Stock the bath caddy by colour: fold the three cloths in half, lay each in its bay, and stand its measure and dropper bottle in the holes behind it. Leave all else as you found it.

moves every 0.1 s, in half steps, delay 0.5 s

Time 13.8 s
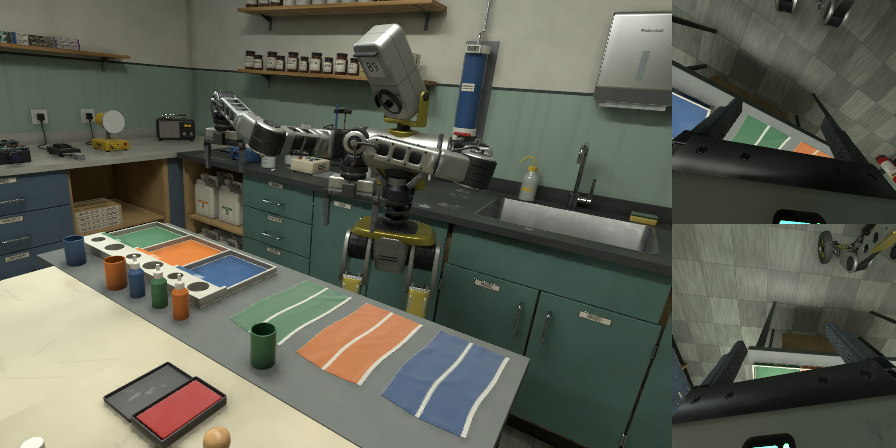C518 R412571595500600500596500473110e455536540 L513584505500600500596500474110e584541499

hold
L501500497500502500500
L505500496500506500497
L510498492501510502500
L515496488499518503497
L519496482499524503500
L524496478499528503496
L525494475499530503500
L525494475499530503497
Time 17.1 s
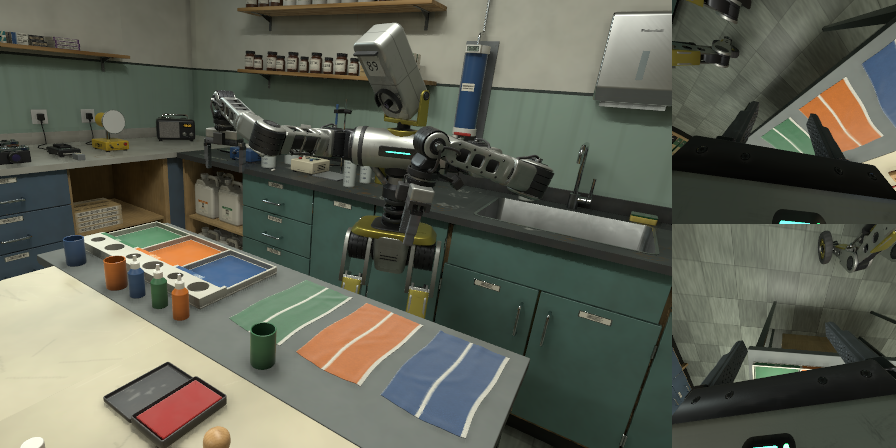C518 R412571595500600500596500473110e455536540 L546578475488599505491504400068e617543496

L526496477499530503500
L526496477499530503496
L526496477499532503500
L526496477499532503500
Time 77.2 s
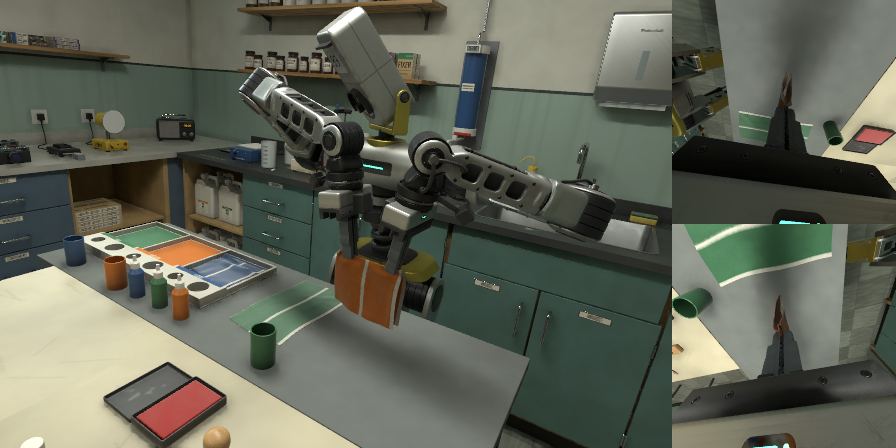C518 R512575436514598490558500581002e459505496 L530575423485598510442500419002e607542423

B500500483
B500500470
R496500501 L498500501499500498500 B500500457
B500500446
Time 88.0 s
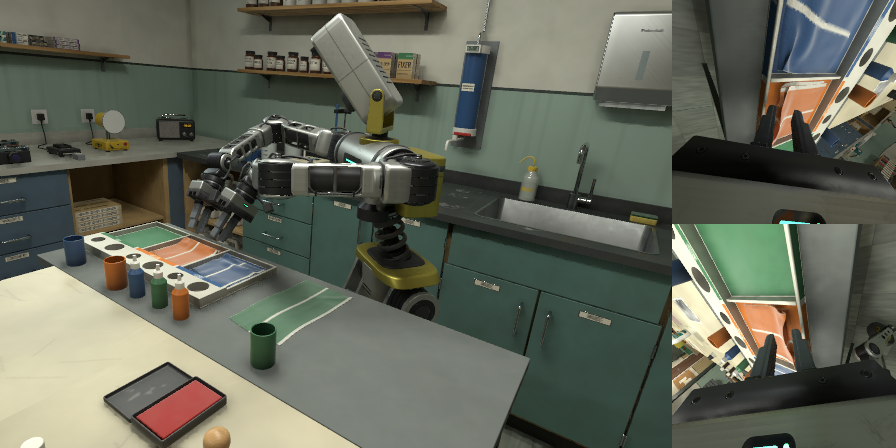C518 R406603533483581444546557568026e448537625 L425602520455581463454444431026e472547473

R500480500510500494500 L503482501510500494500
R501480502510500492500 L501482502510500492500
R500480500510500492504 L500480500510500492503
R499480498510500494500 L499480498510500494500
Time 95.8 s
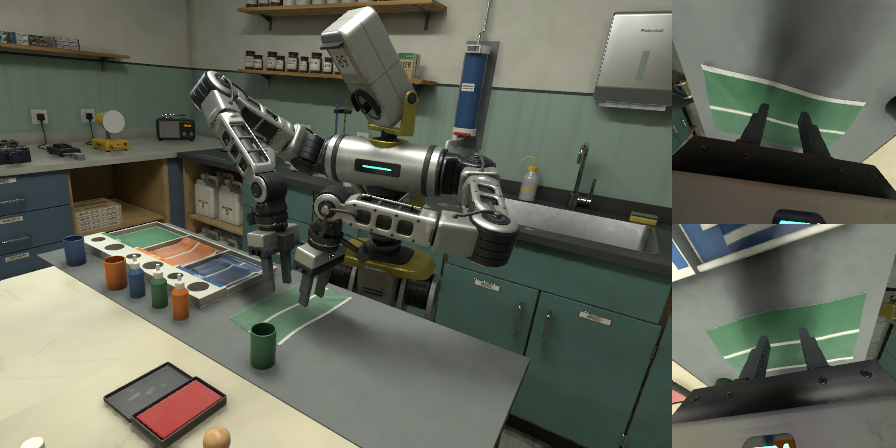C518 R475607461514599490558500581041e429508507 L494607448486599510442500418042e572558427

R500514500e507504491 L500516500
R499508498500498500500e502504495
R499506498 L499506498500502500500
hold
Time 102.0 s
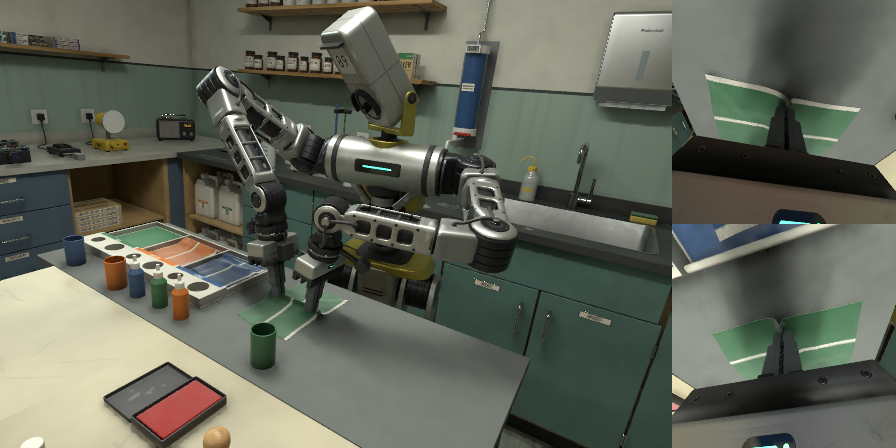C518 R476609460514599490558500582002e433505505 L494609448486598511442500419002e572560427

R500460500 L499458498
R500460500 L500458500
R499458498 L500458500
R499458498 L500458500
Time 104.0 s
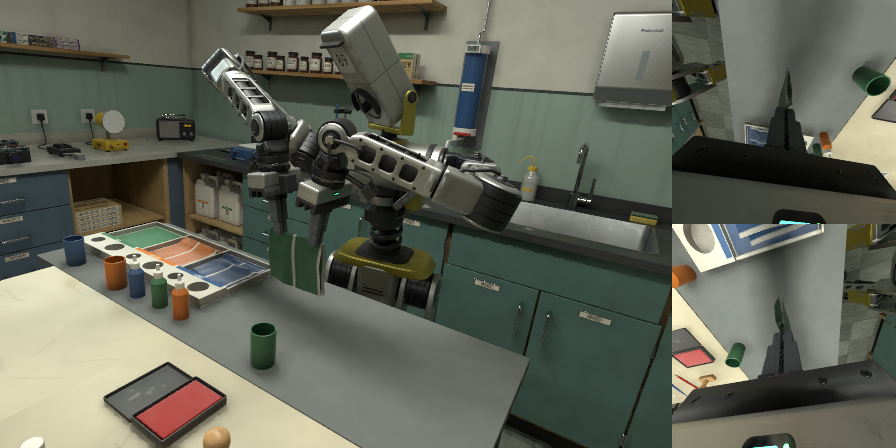C518 R475574460514599490558500582002e431495522 L494574448486598510442500419002e568542426

R501498504498500501500 B460500500
R502496506 B449500500
L501498504498498501500 B444500500
L500498500 B445500500
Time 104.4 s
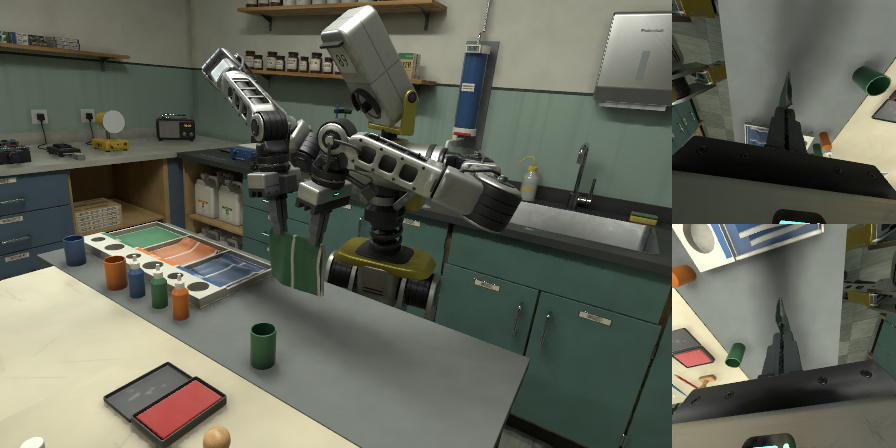C518 R476575461514599491558499582002e431495524 L494575449486598511442501419002e569542427

B452500499
B464500499
B479500500
B494500499
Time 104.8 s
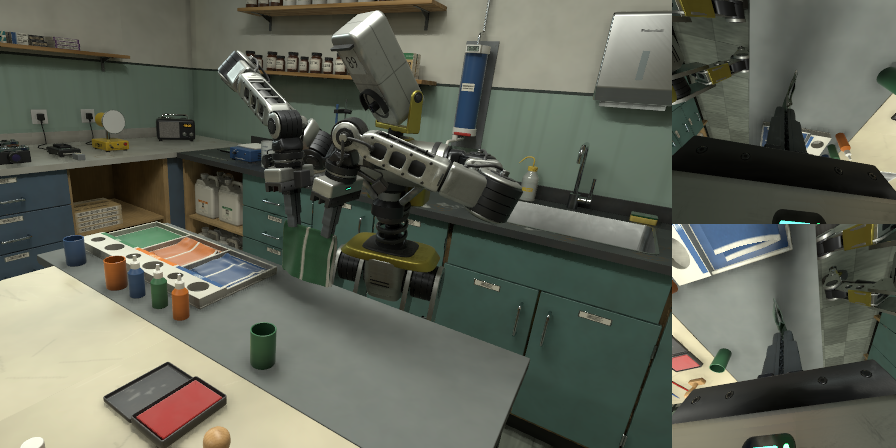C518 R484574480514599490558500582002e439495542 L502574467486598510442500419002e577542445

B501500491
B502500480
B500500469
R500498504 B500500459
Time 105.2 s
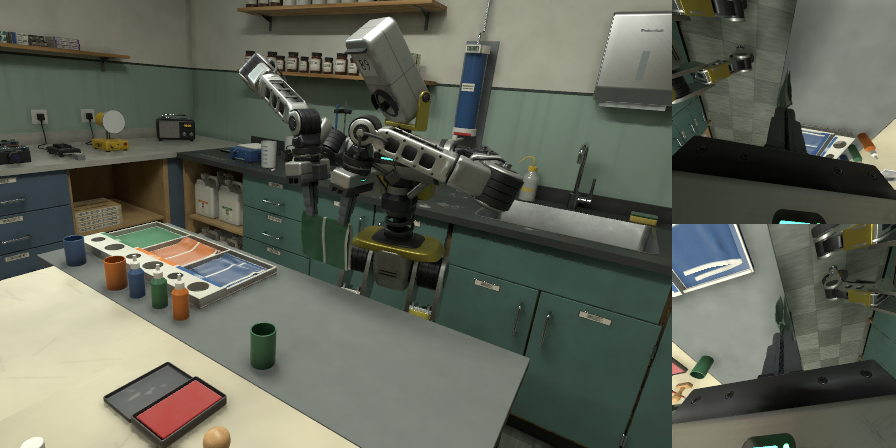C518 R491574495514598489558501581002e446495557 L509574483486598510442499418002e584542460

L498500501500502500500 B499500449
B499500441
R498500501500502500500 B500500433
R499500503 L501500502 B500500428
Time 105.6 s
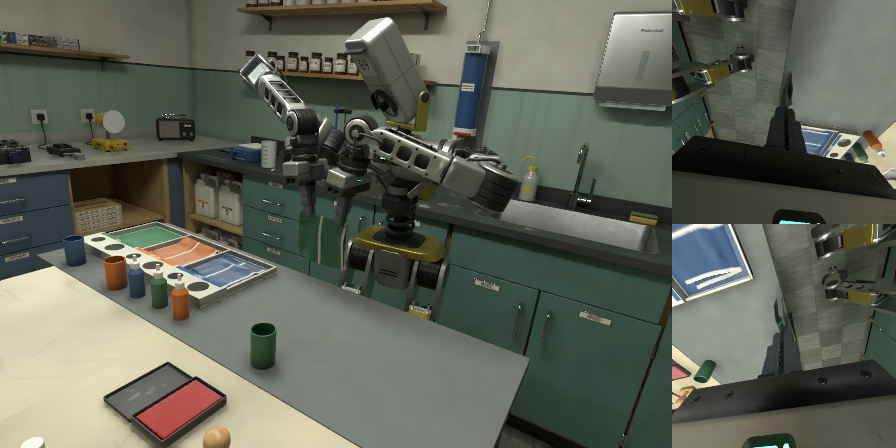C518 R487574498513599489562500578002e445495562 L504574484486598511438500422002e578542459

B500500423
B500500421
L501500502 B500500419
B500500420
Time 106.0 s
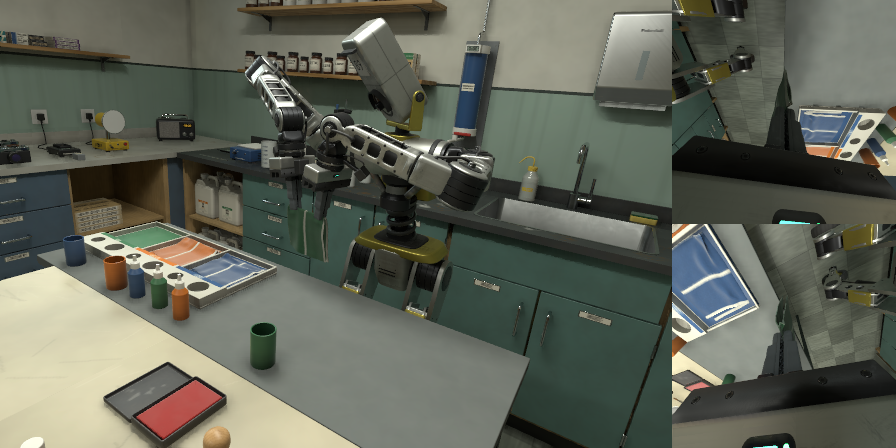C518 R476574510511599487575500566002e446495581 L491574494488598513425500434002e559542456

B500500421
B500500425
B500500430
B500500437
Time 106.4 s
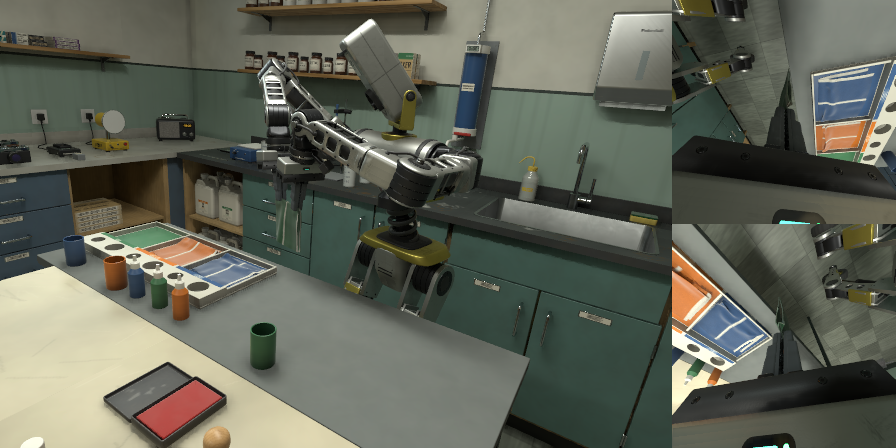C518 R465574530508598484588500547002e452495606 L476574511492598516412500453002e533542458

B500500445
B500500454
R499500498 B500500463
L501500497 B500500473
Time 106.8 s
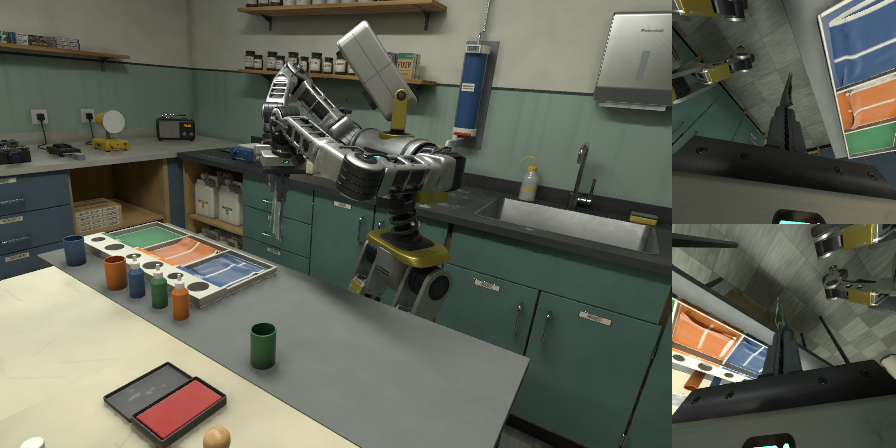C518 R459574551504598483597500526002e464495628 L465574530496598517403500474002e509542466

B500500485
R501500497 L500500496 B502500495
B511500500
L499500498 B525500501
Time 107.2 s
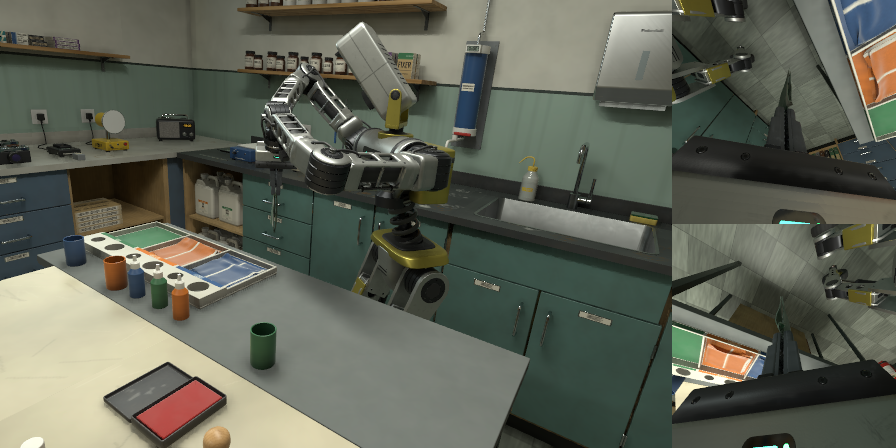C518 R457574565502598483599500512002e473495640 L461574543498598517401500488002e495542473

B539500500
B550500500
B558500500
B561500500
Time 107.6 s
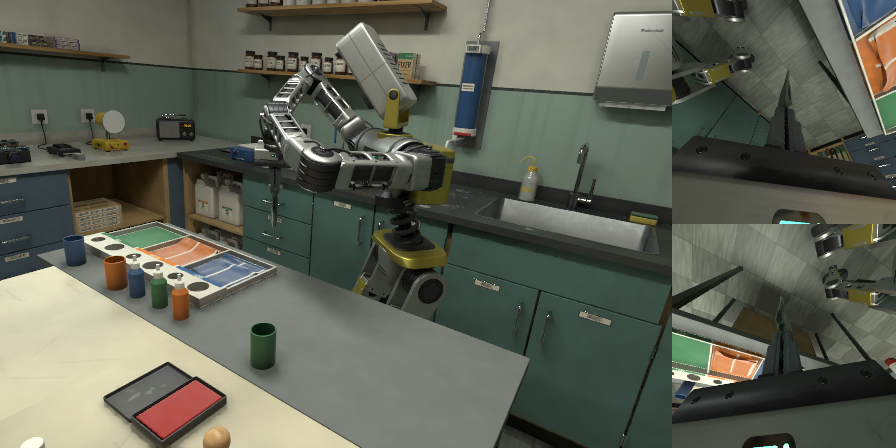C518 R457574567501598483600501509002e474495641 L459574544498598517400500491002e491542474

B560500500
B554500500
B545500500
B533500500
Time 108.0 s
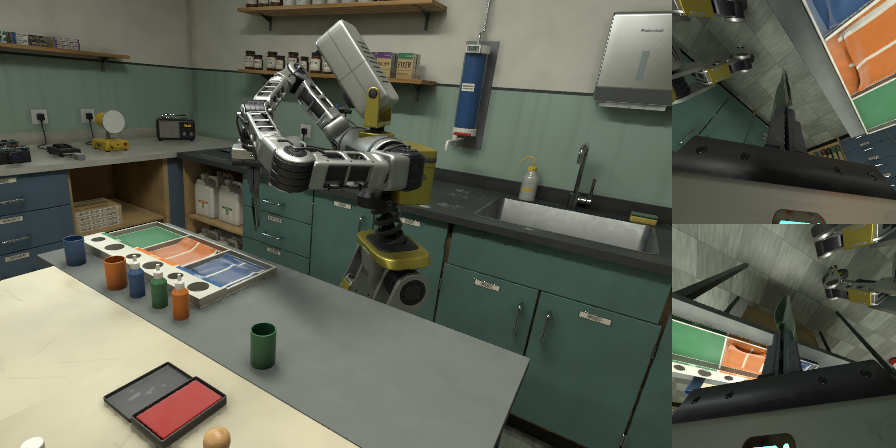C518 R437574561501598483600500509002e455495635 L440574539498598517400500490002e473542468

B518500500
hold
hold
hold
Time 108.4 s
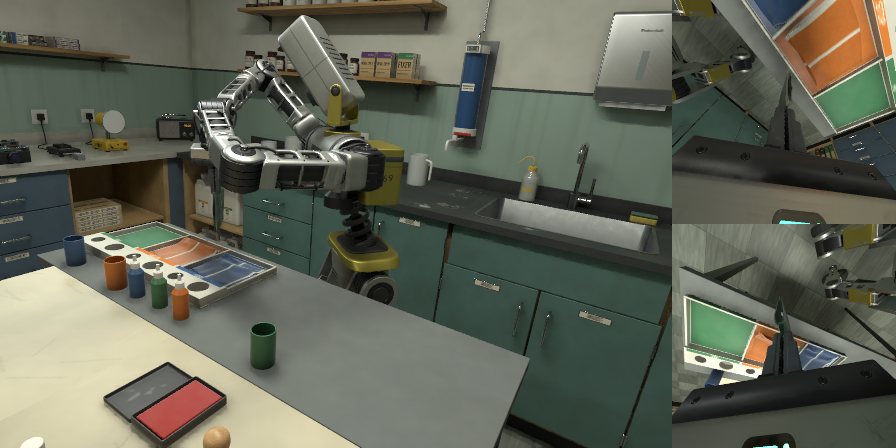C518 R414575553502599483600500509002e432495628 L417574531499598518400500491002e450542461

hold
hold
hold
hold
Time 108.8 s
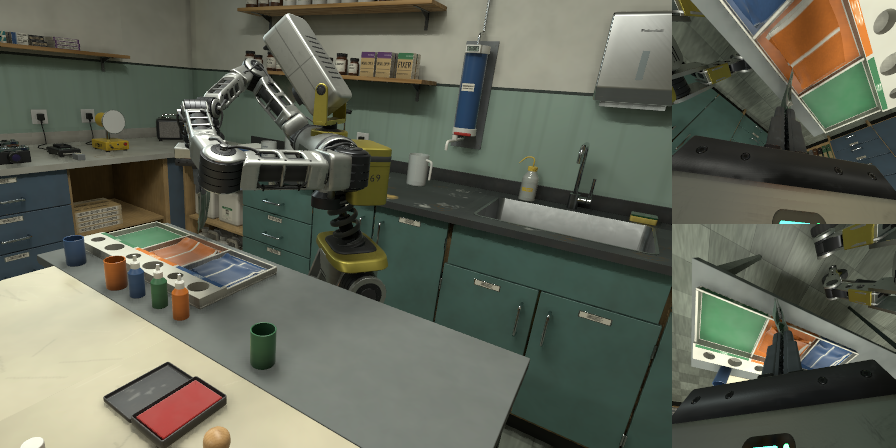C518 R411574552501598483600500509002e428495627 L413574530498598518400500491002e446542460

R495500498500498500500 L495500498500498500500
R485500495499494503500 L490500497499494503500
R473502491498490505500 L483500494497490503500
R463502488496486506500 L477500490496486506500
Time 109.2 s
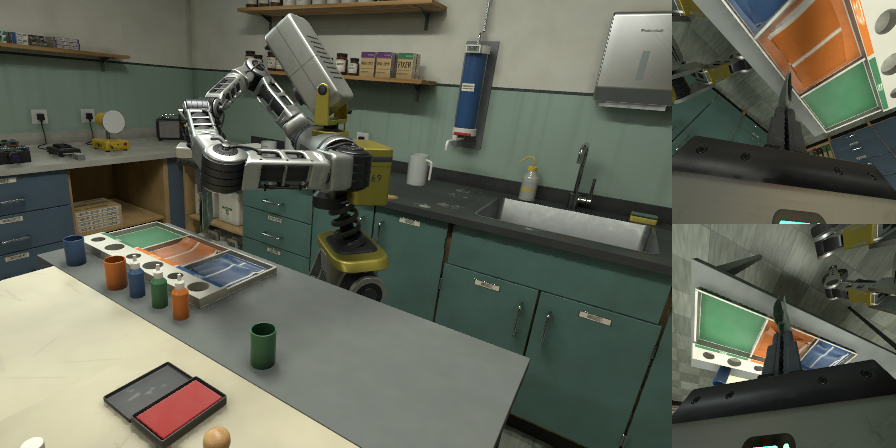C518 R411574552501598483600500509002e428495627 L413574530498598517400500491002e446542460

R454502486496480506500 L470498488497480508500
R449500483495478508500 L465498486495476508500
R446502482495476510500 L463500487495476508500
R446502482495476510500 L463500487495478508500
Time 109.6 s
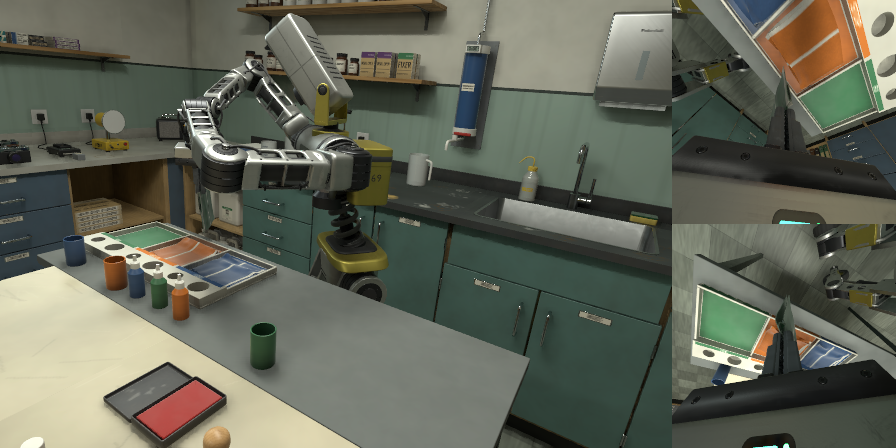C518 R407574551500598482599502514002e427496626 L411574529496599516401499486002e446541460

R445502480495478508500 L461500487495478508500
R445500480495478508500 L461500487495476508500
R445500480495476508500 L463500487495476510500
R447502480495476508500 L463500487495476510500
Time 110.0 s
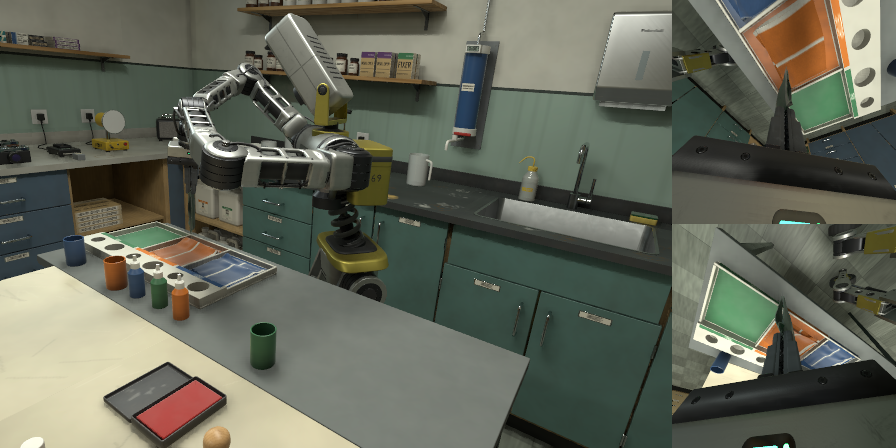C518 R397575548498598479595508529002e422500624 L404574527489599512405493471002e445540460

R449502479495476508500 L463500487495476508500
R446502478495476510500 L462500489495476508500
R446500478494478511500 L462502489495476508500
R448500475493478509500 L463502488495476508500
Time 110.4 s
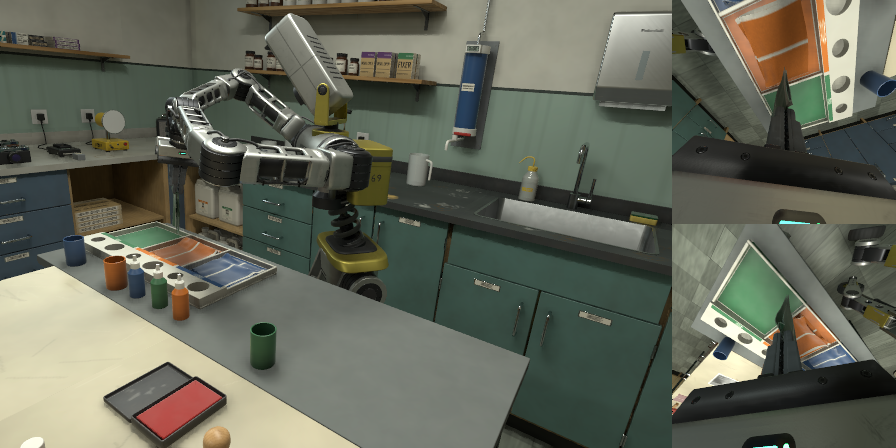C518 R385575544497597475588515545002e417505621 L396574524481598506412485455002e445538462

R448500477495476508500 L464500490495478508500
R448500477495476508500 L462500491495478508500
R450500476495478508500 L462502489495476508500
R450500476495478510500 L462502489495476510500e492488524
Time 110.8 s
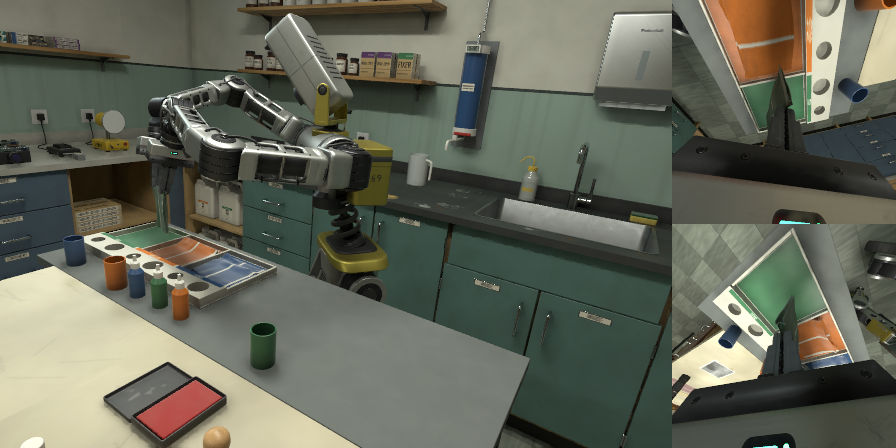C518 R374575539495595470578522559002e413511616 L388574521475597498422478441002e443537466

R455500479495478510500 L464502490495478508500
R461498483497482508500 L470500490497482508500
R472498489498488505500 L478500493498488505500
R484500493497492503500 L488500496497492503500
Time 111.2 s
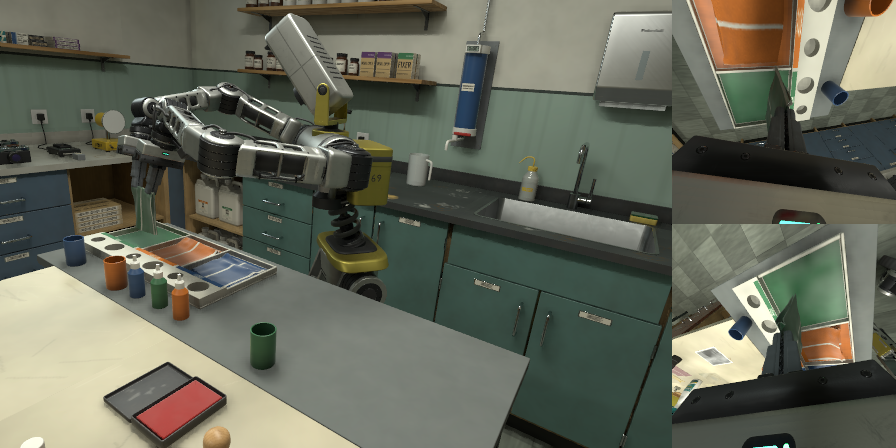C518 R363575534496594466565529570002e409517610 L380575519470595490435472430002e441536470

R492500497
hold
hold
hold
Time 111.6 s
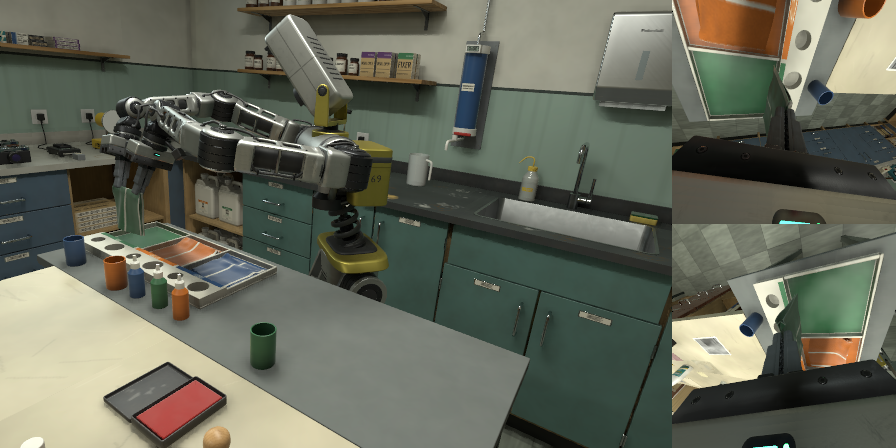C518 R355575530496593463554533577002e407522603 L373575517467593483446467423002e440535475

hold
hold
hold
hold
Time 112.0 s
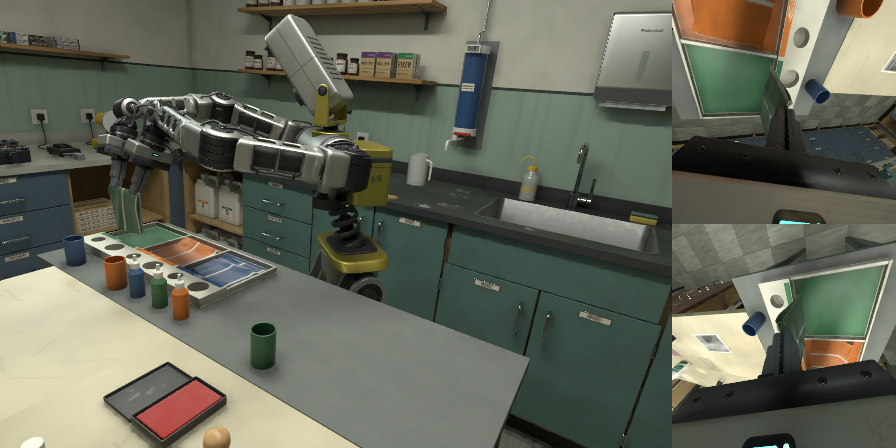C518 R354575529496592462552535578002e407522602 L372575517467592481448465422002e440535476

hold
hold
hold
hold
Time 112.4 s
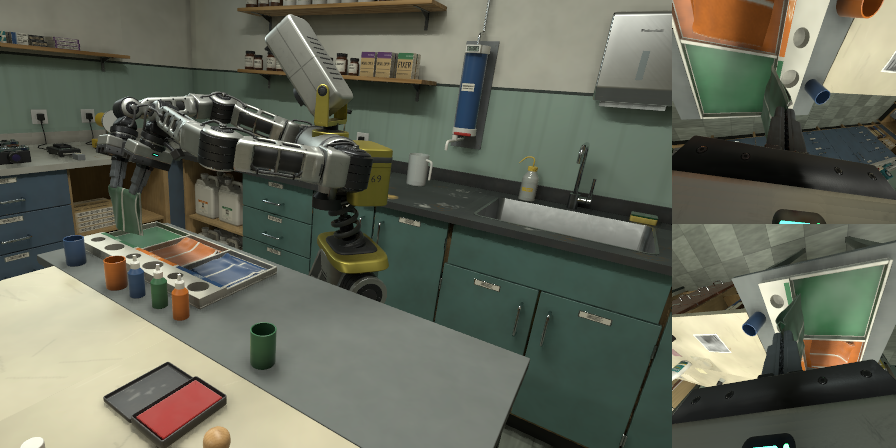C518 R354575530495592462553535578002e407522602 L373575517467592481447466422002e440535475

hold
hold
R497502499 L497504499
R495506498 L495508498
R492514497499500503500 L494516496498500501500
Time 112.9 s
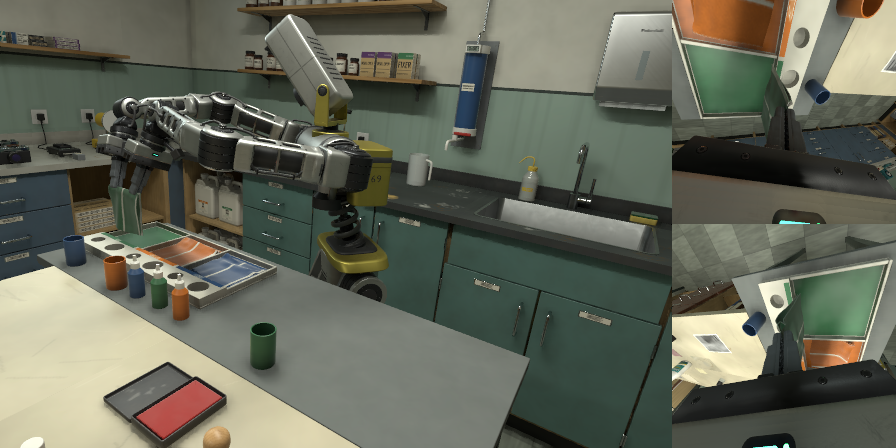C518 R354575530495592462553535578002e407522602 L373575517467593482447466422002e440535475

R490522497497500503500 L492522497497500503500
R493528498497500503500 L494528496497500503500
R496530500497500503500 L497530497494498502500
R500532504495500504500 L501532502494498502500
R504530509495500504500e499506524 L505530509495500504500
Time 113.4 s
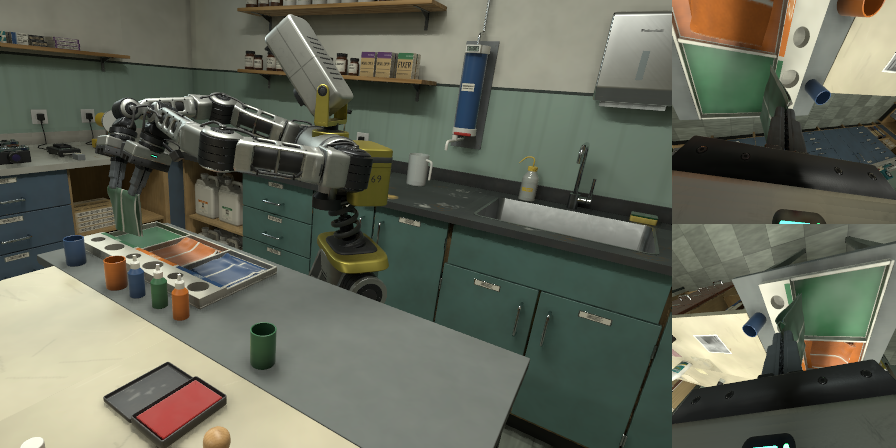C518 R353577529495592462553535577002e407523602 L372577517467592481448465422002e440536476

R508528514494500502500e500502528 L509528513495500504500
R508524516493500505500 L512526515495500504500
R512524519493500505500 L514522518493500505500
R512520521491500505500 L514520520491500505500
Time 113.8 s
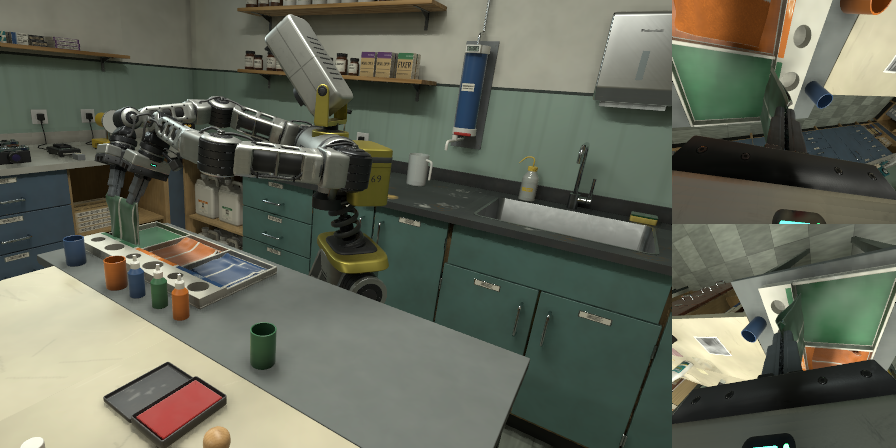C518 R352583529493591459552538576002e406526604 L371583516465591478449462423002e439539476

R513518523491500505500 L515518522491500504500
R514518525491500505500 L515518522491500504500
R514518525493500505500 L515518522491500505500
R515518522493500505500 L514520520491500505500
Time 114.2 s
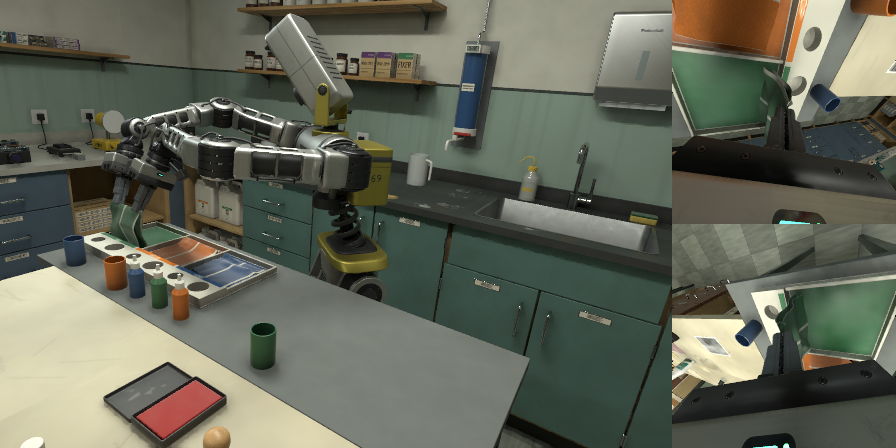C518 R355589532491589455551543575002e406527611 L373589520461589475450457425002e439541477

R512518521494500507500 L516520520493500505500
R512520521492500507500 L514518520493498505500
R512520521491500505500 L514520520493498505500
R512520521493500505500 L514522520491500505500
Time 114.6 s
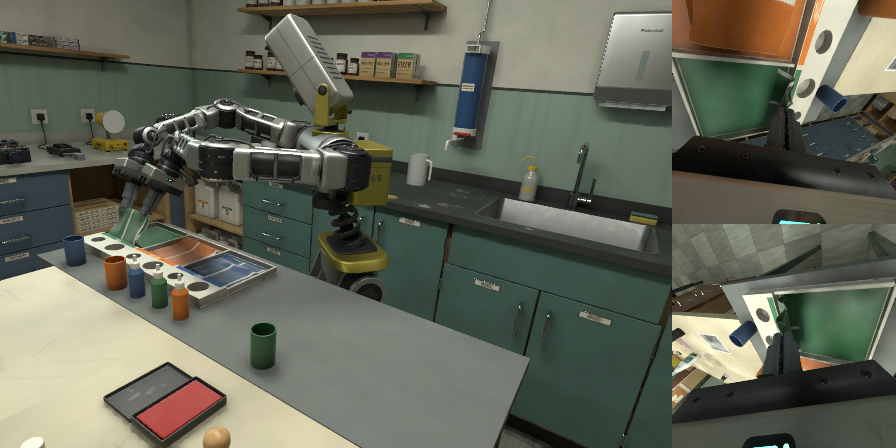C518 R358593537487585449549550572002e408528620 L376592524458585469452450428002e438543481

R514520520493500505500 L515522518491500505500
R514520518493500505500 L514520518493500505500
R512522521491500505500 L514522518493500503500
R512522519491500505500 L514522518491500504500
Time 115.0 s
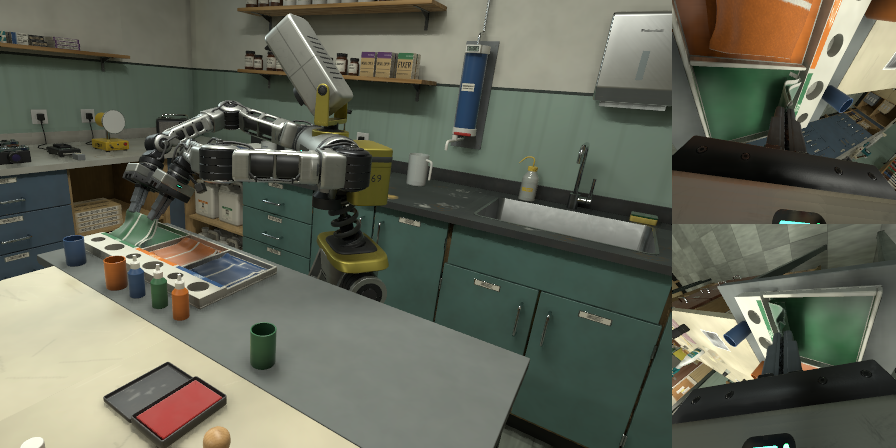C518 R360597541484582445547556569002e410530628 L379597529455582465454445430002e437545485

R512522519491500505500 L514524518491500505500
R512522519493500505500 L513522516491500505500e499506526
R512524519493500505500 L513524516491500505500
R512524519492500507500 L511522517491500505500
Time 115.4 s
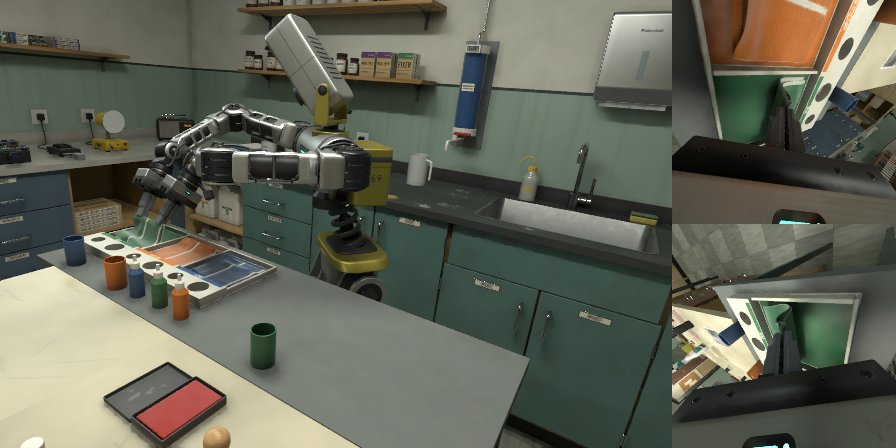C518 R363601545481578440544561566002e412533634 L382601533452578460456440434002e437547489

R510522515492500507500 L510522515493500505500
R508518514493500505500 L509518512495500504500
R505512509 L507512508495500504500
R502506506496500501500 L504508505
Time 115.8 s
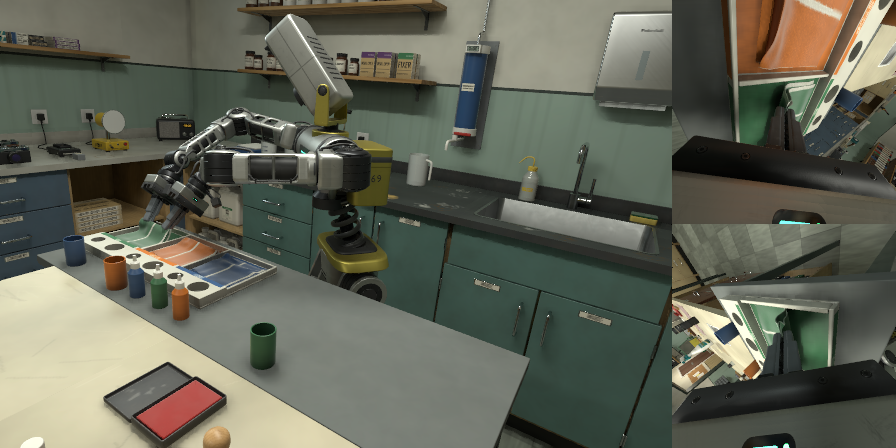C518 R366606549478574436542566562002e415536640 L384606536449574456458434438002e437549495

hold
R499502503
R498500501
hold
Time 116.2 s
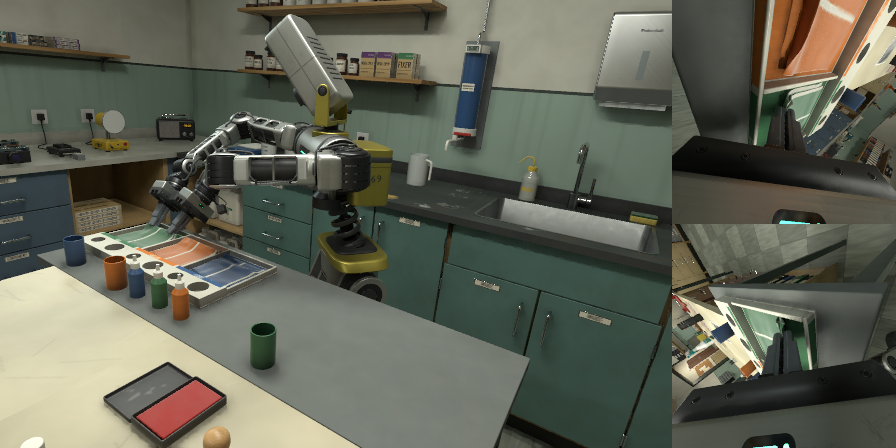C518 R368610552476570433540570559002e417540644 L386610539447570452461430441002e437552499

R498500501500500500514 L503500501499498498515
R501498502500500500508 L503498503499498498508
R505500507504500499504 L505498509501500497504
R506496510505500496500 L504494509504500499500
R506490510509500495503 L508490514509502495504
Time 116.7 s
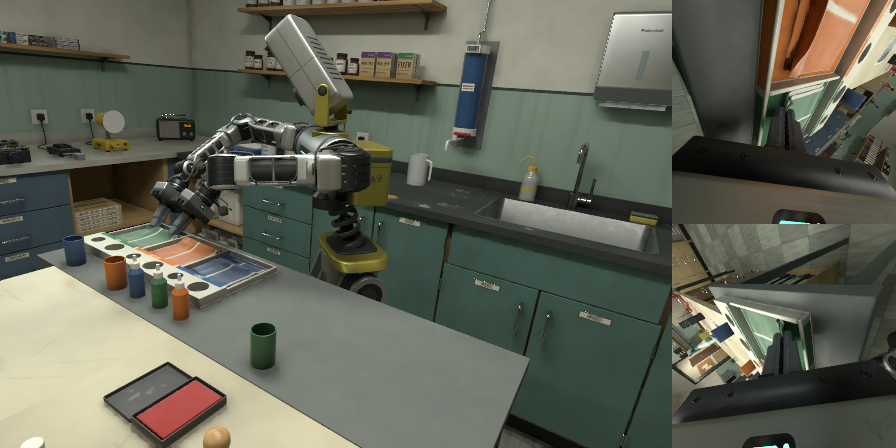C518 R368610553476569432539571558002e417541644 L386611539446570452461429441002e437552500

R508484510509500495500 L506484510510500494500
R511480511510500494503 L509480512510500494503
R509480512510500492500 L509480512510500494500
R506480510510500492500 L506480510510500494503
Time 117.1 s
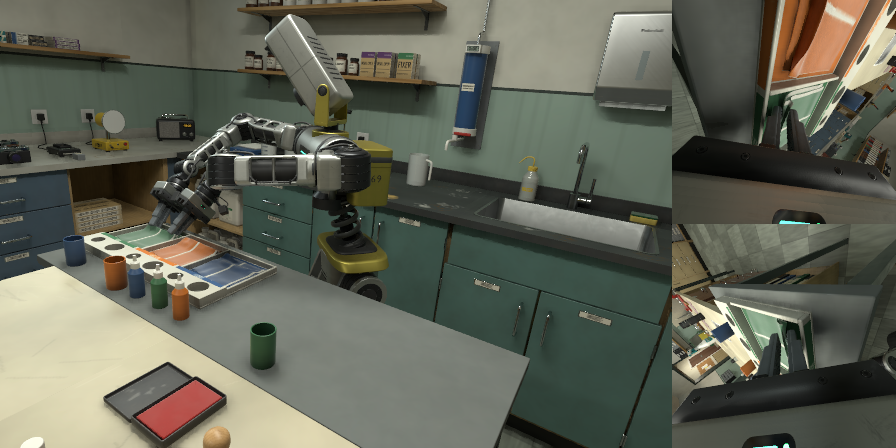C518 R368610553476570433540570559016e417540645 L387610540447570452460430441016e437552500

R505482507512500493500 L505480507510500492500
R503480503512500493504 L504480505510500492500
R503480501510500492500 L503482503512500493500
R501480502510500492500 L501482504512500493503
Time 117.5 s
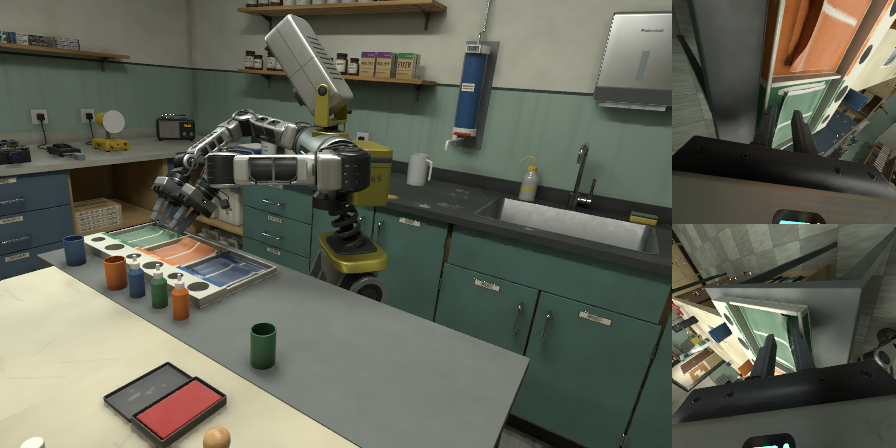C518 R370606556479575438543564564022e418536645 L388606543450576457457436436022e437550498

R501482502510500494500e494476483 L501482502510500492500
R503480501510500494503 L501480502510500492500
R501480502512500493500 L501480502510500494500
R500480500512500491500 L500480500510500494503
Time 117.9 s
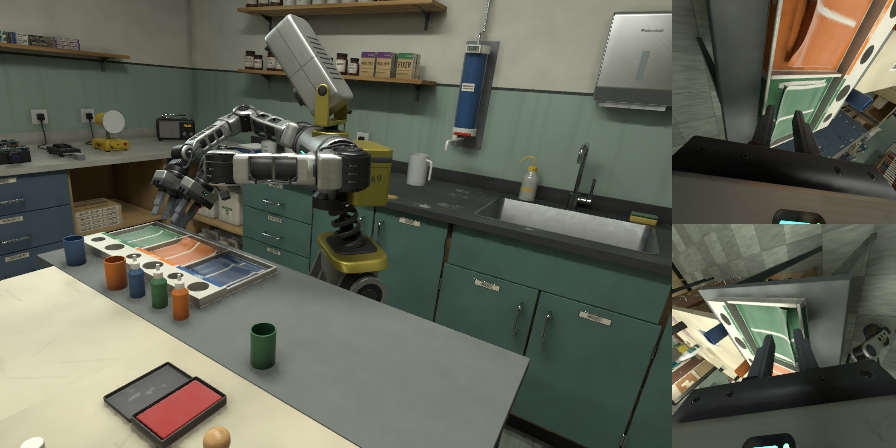C518 R371602557483581444546556568026e418532644 L390602544455581463454443431025e437549496

R499480498510500492500 L499480498510500494500
R499480498510500494504 L499480498510500494500
R497480499510500494500 L499480498510500492500
R499480498510500492500 L497478499510500492503
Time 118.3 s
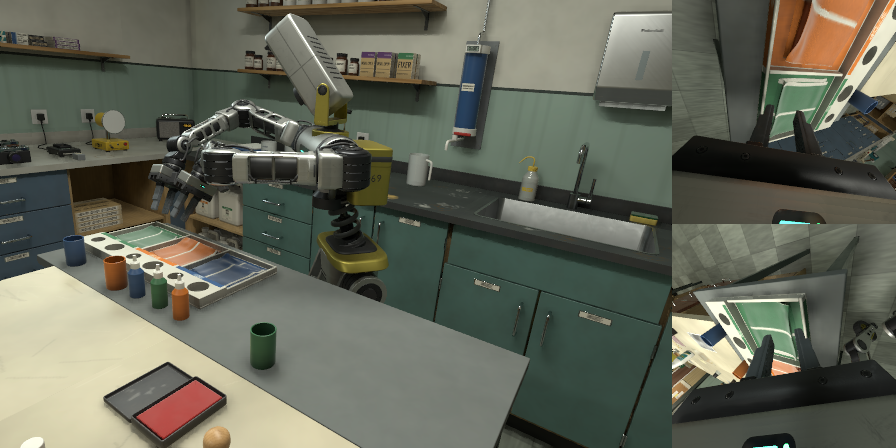C518 R371598557488586451549549572029e417527640 L390598545459586470451452427028e437547493

R499484498510500492500 L497482497510500494500
R499484496509500495500 L499486496509500495500
R499488496507500497500 L499490498507500495500
L497494499
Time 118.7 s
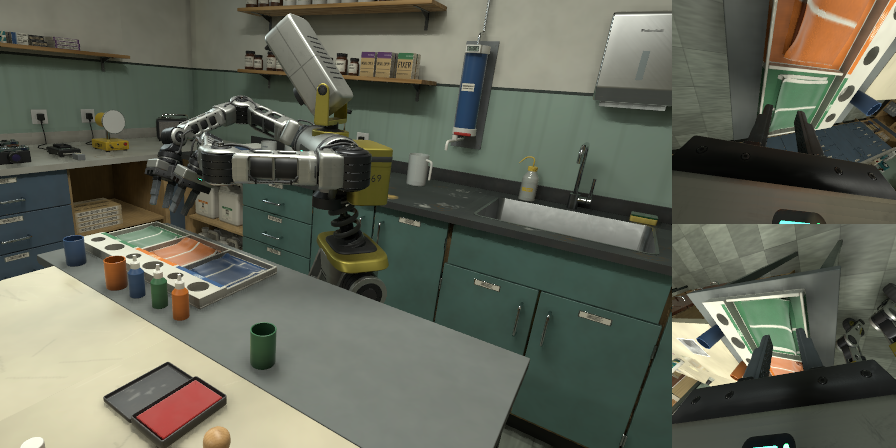C518 R371594557492590458551540576033e415524637 L390594544463590477449460424031e437546490

R500498500 L498498501502500499500
hold
hold
hold
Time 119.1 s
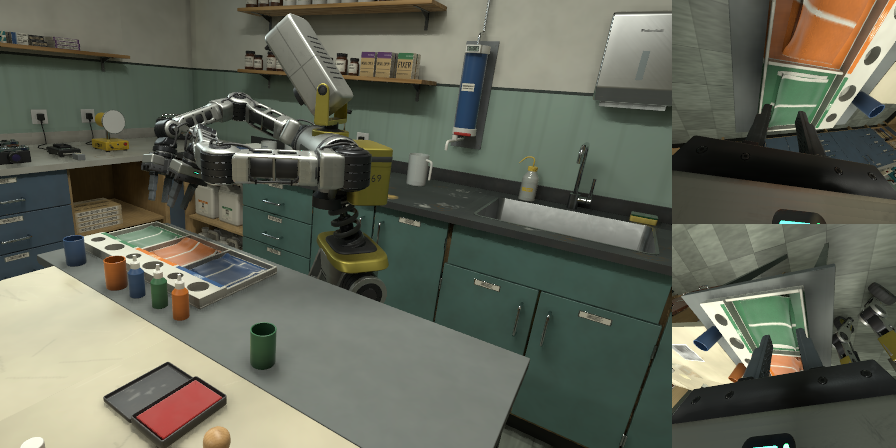C518 R371590557497593464553532578033e414522633 L389590544468593483447468421034e437545488

R504500505501500497503 L499498492500498500505
R509498512501500497508 L495498482503496501504e502494482
R516494520504502499500 L490496468508492503500
R523490526506506498506 L485496454510488505504
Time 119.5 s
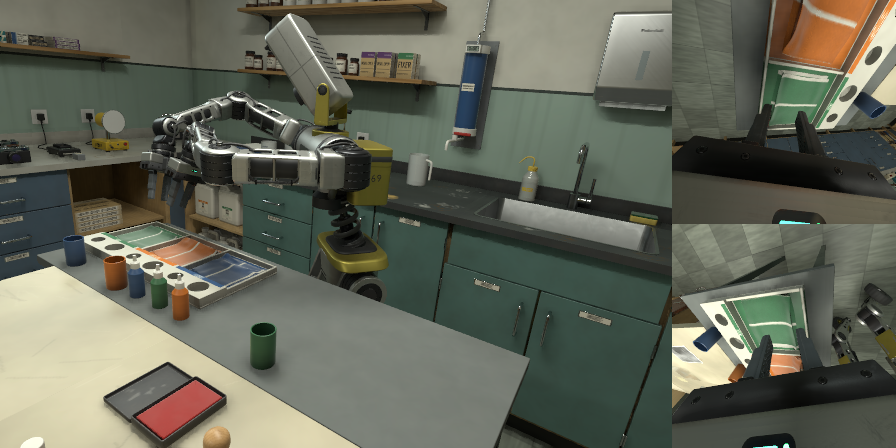C518 R371589557497594465553531579033e414521632 L389590544469594485447469421034e437545487

R529488532507506497500 L480494443513486506500
R533490536507506497507e518504536 L476496438516484507504
R534488538507508495500 L474498437516482507500
R532490539507508495507 L473498440516482507504
R531488537507506497500 L471498442516484507500
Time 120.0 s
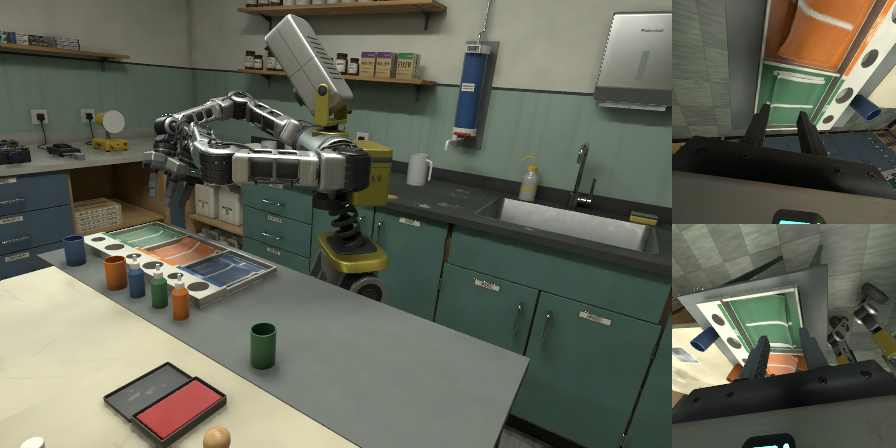C518 R373589560498594467555529579048e416520636 L388589539468594487451471418038e438545481

R533490535509506496506 L469498443516484507503
R533490535509506495500 L468498446516482507500
R531490535509506495507e520514529 L469498448516482507504
R530490533507508495500 L470498449516482507500
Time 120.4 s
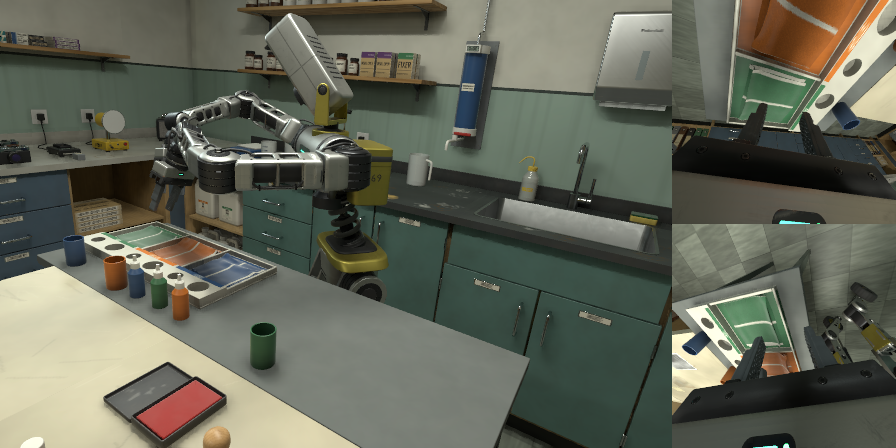C518 R380586567498596472559524577062e421520643 L382588526464593493463479410050e442547469

R530492533507508495506 L470500449516484507503
R527490532507506497500 L467498453514484508500
R527490532509506496506 L465500454512484508500
R527490532507506495500 L457502455508484510500e505500492
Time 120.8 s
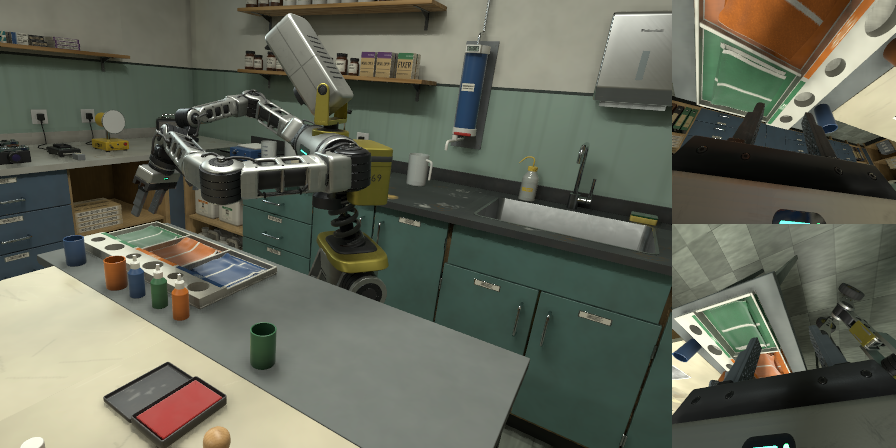C518 R387584575500597477564518575075e425521649 L376588514460592499476488404057e445550461

R527490530507506495506 L449508456504484511504
R527492530507506495500 L440514461501486513500
R526492529507506497507 L437522464498486511500
R523492527506504498500 L438526473498486511500
